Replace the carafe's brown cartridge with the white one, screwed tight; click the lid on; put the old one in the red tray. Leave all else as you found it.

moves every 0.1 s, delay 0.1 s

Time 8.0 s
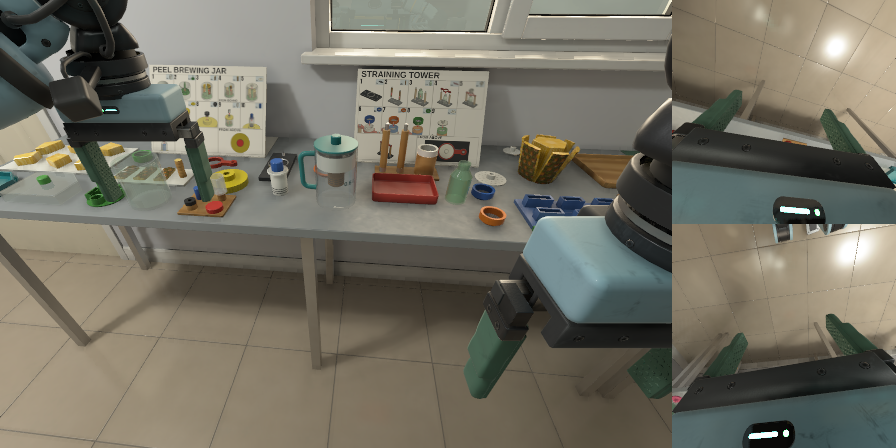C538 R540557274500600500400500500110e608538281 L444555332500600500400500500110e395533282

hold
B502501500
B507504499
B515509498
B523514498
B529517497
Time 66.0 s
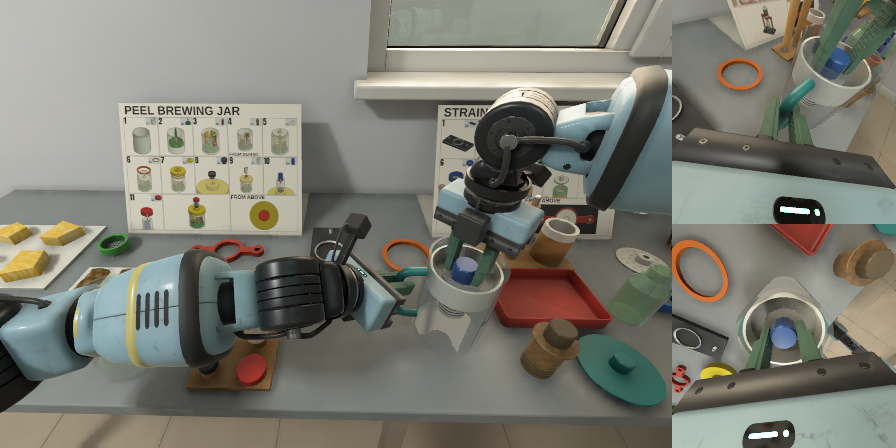C538 R548585327500600500558500418033e608526279 L528593330572548549557500418014e412572287

R500500500500531500500
R501500500500530500500
R501500500500523500500
R501500501500513500500 L500500498
R500500502
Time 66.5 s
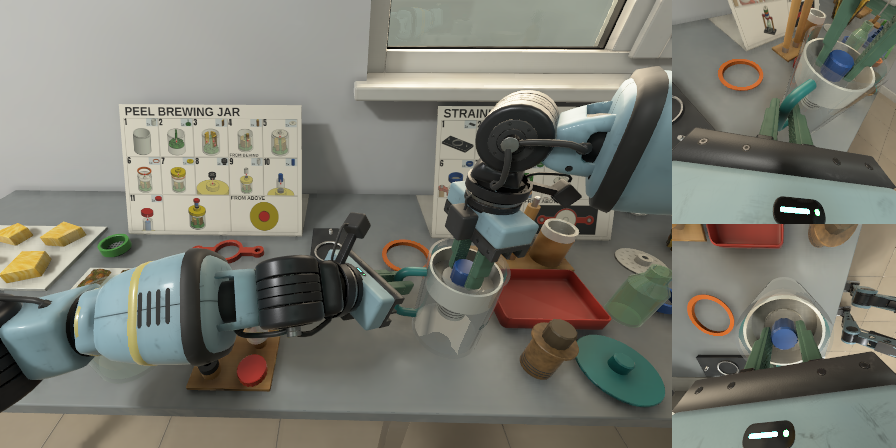C538 R548585326499600499520500402033e608525278 L527593331572548549557500418014e412572287

hold
hold
R500500502500503500527
hold
hold
R500500500
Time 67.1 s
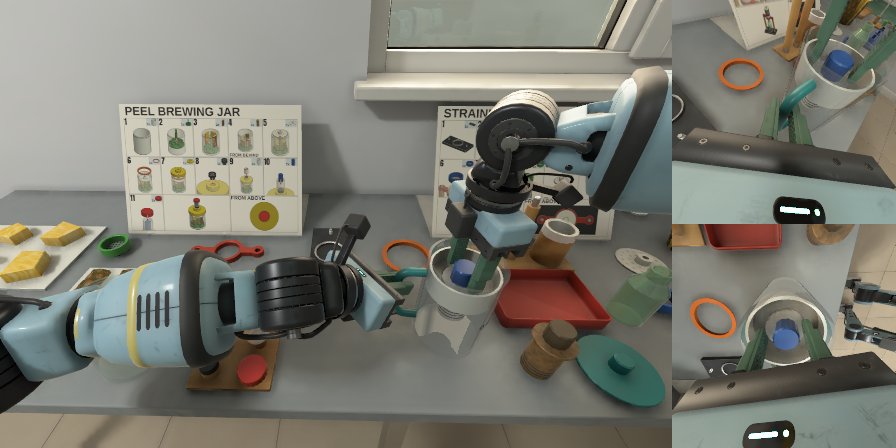C538 R548585327499600499518500402060e608525278 L527593330572548550557500418014e412572287

R500493500
R500480500
R500466499
R500455499
R511463496
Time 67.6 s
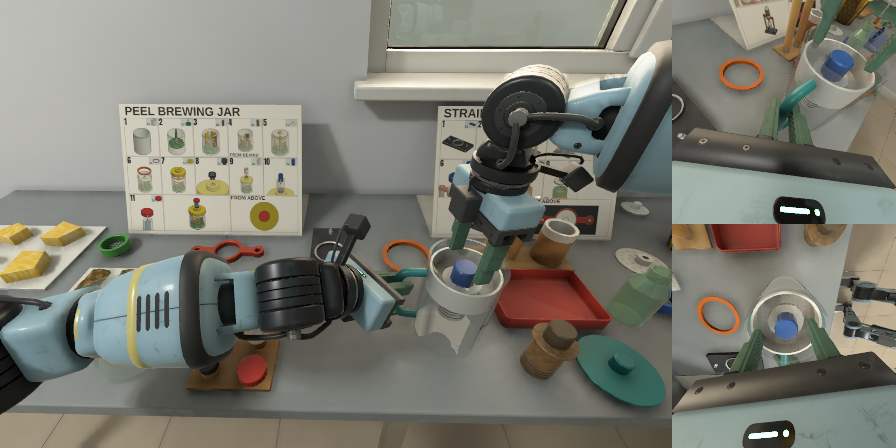C538 R548572327499600500517500401060e607520277 L527593330572548550557500418014e412572287

R529486491e520494483
R542508487
R545521486
R544526486
R544527486500500499500
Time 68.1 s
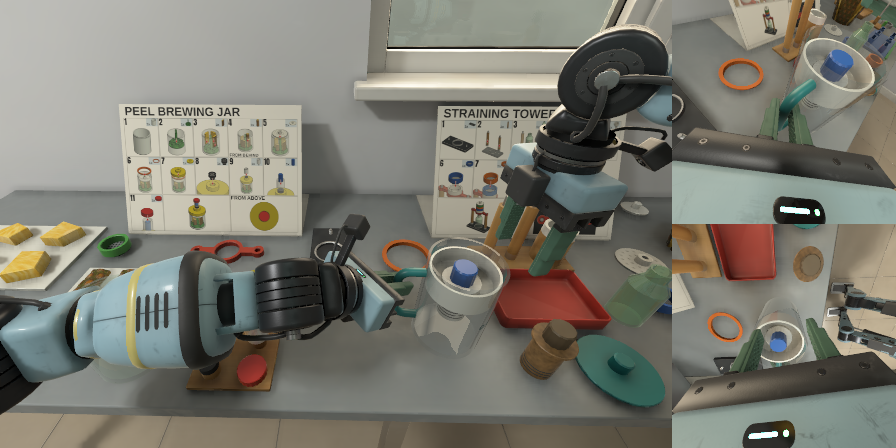C538 R566573321499600500517500401060e622524265 L527593330572548550557500418014e412572287

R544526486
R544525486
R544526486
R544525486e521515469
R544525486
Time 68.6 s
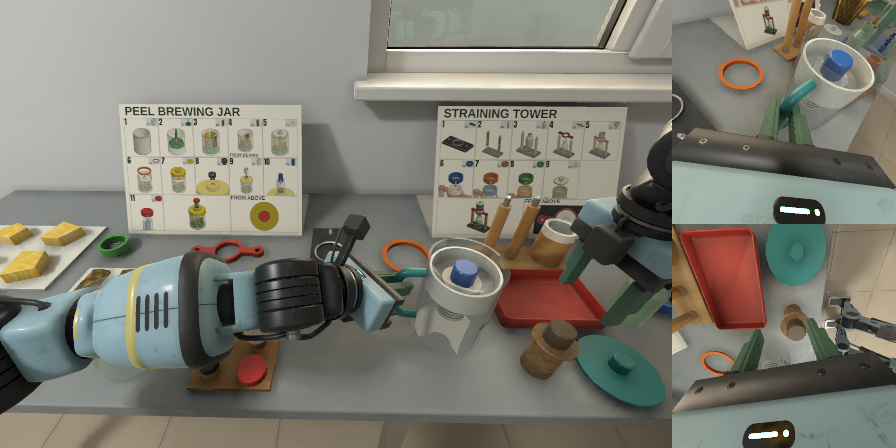C538 R590588313500600500517500401060e636534249 L527593330572548550557500418014e412572287

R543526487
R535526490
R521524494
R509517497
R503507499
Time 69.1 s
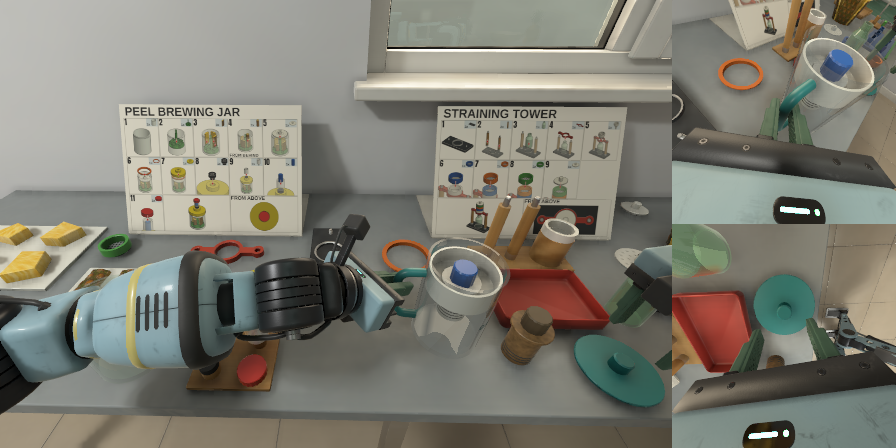C538 R608602308500600500517500401060e642541239 L527593330572548550557500418014e412572287

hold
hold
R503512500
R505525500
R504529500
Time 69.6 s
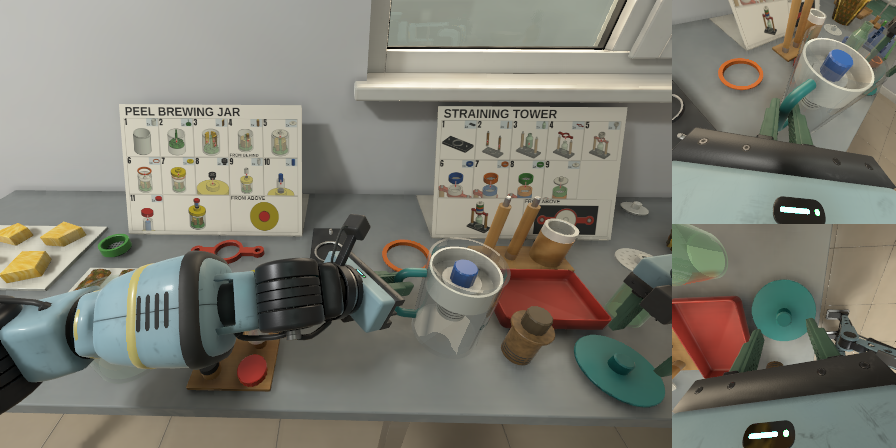C538 R609606308500600500517500401060e642542239 L527593330572548550557500418014e412572287

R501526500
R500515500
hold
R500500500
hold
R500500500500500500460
